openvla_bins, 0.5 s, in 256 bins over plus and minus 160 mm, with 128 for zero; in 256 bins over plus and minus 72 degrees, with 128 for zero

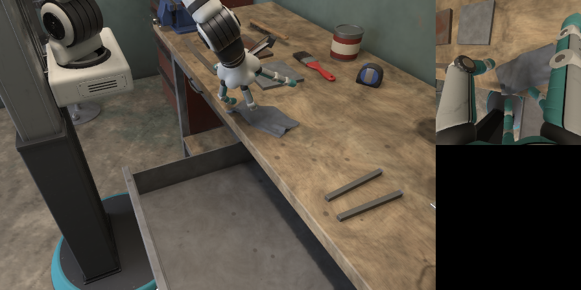R 82 -149 899, 32 33 89, -38 90 -20, 84, tips 0 -51 147, 112 -36 130, 29 40 147, -29 40 147, -111 -36 131. Camera 702, -3 -77 -63

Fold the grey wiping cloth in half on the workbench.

164 121 149 98 103 114 203 128 114 128 128 128 128 136 140 128 120 139 128 128 128 128
